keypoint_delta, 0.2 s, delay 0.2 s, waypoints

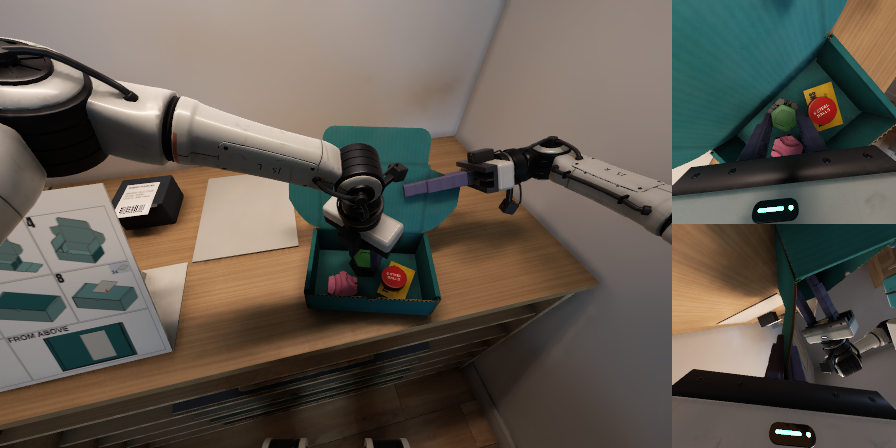R 146 343 394, -97 22 -7, -5 -51 -86, 3. L 61 459 307, 13 98 17, 78 0 -63, 44. Base. Head 0 49. Camera 496, 0 75 66, 100 0 0

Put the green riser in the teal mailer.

R500499500501499496501503503 L501510500492499506508500494 B500500500
